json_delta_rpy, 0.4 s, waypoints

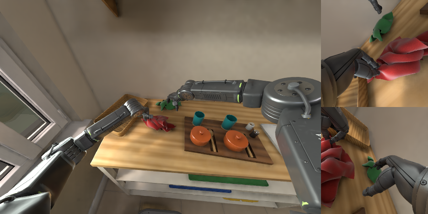R 642 -35 981, 9 -4 -99, 79 61 5, 71, tips 13 -2 105, 20 81 105, 5 82 105, -8 34 55, -17 33 50. L 579 126 915, 0 0 -100, -99 14 0, 0, tips 12 -33 105, 21 -40 105, 5 -42 105, -8 -36 47, -18 -35 43. Base. Head 4 42. Camera 138 6 1421, 74 5 -67, 7 -100 0

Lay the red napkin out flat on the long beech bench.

{"right": {"position": {"x": 0.3, "y": 26.7, "z": -19.3}, "rotation": {"roll": -2.4, "pitch": -2.0, "yaw": 18.2}, "grip": 0.84, "thumb": {"thumb_x": -0.5, "thumb_y": 1.8, "thumb_z": 0.1}, "index": {"index_x": 0.2, "index_y": -0.4, "index_z": -0.4}, "middle": {"middle_x": 0.0, "middle_y": -3.3, "middle_z": 0.3}, "little": {"little_x": 0.0, "little_y": -1.0, "little_z": 0.1}}, "left": {"position": {"x": 0.6, "y": -0.2, "z": -0.1}, "thumb": {"thumb_x": 4.5, "thumb_y": -31.4, "thumb_z": -16.2}, "index": {"index_x": -6.8, "index_y": 15.2, "index_z": -7.0}, "middle": {"middle_x": -1.7, "middle_y": 14.9, "middle_z": -8.8}, "ring": {"ring_x": -0.1, "ring_y": -0.2, "ring_z": -0.2}, "little": {"little_x": 0.3, "little_y": 0.0, "little_z": 0.0}}, "base": {"forward": 0.3, "left": 0.0, "turn_left": 0.0}}
